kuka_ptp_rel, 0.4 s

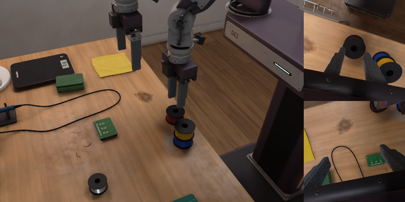R joints -2 38 87 0 55 2, 487 -172 199, 0 0 -100, 0 100 0, 110. L joints -37 48 98 0 34 42, 382 -58 86, 0 0 -100, -8 100 0, 40. Torso joints 655. Camera 732 542 662, -31 -70 -65, -91 40 1

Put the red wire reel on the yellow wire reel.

L: PTP_REL {A1 -0.37, A2 1.55, A3 0.45, A4 -0.20, A5 -2.06, A6 15.79}
L: GRIP(93.7)
